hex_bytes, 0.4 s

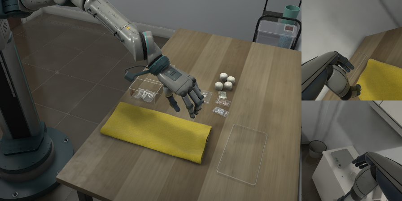R -614 304 628, 0 100 0, 4 0 -100, 93, tips 15 -10 122, 21 103 119, 4 105 123, -13 105 119, -28 101 98. L 105 560 637, 32 94 -8, -68 29 68, 45, tips 15 -18 122, 21 -78 123, 4 -78 122, -13 -78 119, -28 -79 107. Camera 658, 1 63 77, 100 -1 0

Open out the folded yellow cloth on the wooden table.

80080080080080080000080080080080080080080080080080080080080080080081588E7497EA7B6B40821800800800800800800800800800800800800800800800
